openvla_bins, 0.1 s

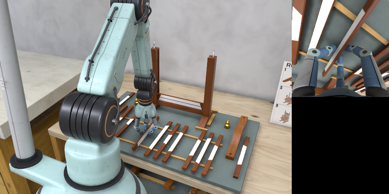R 1 153 1227, 2 86 50, -89 -21 40, 24, tips 0 -21 147, 17 10 146, -17 10 147. Base. Camera 787, -3 -86 -50

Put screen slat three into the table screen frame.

128 128 128 128 128 128 44 128 128 128 128 128 128 128 128 128 128 128 128
